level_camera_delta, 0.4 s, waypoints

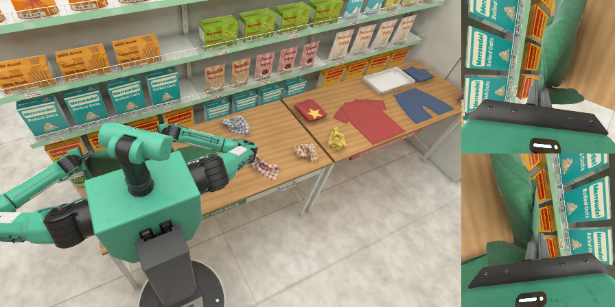R -350 1213 1107, -54 66 52, -29 -73 62, 3. L -692 1210 941, -7 66 75, 31 73 -61, 3. Base. Camera 2359, 3 77 63, 100 -4 0

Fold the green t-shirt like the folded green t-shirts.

R522553455496498500503 L523553455497503497497 B500500500
